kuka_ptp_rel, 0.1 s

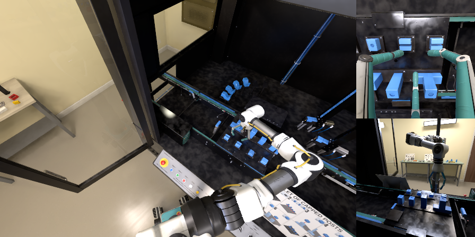R joints 22 91 -38 97 88 -74 6, 402 -650 258, 0 0 -100, 100 1 0, 67, tips 0 -40 200, 35 20 199, -34 20 199. Torso joints 513. Base. Camera 41 -37 1277, 54 -18 -82, -33 -94 -1

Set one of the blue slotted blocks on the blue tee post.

PTP_REL {A1 0.78, A2 -2.58, A3 0.08, A4 -0.08, A5 -2.14, A6 -1.31, A7 1.35}
GRIP(67.1)
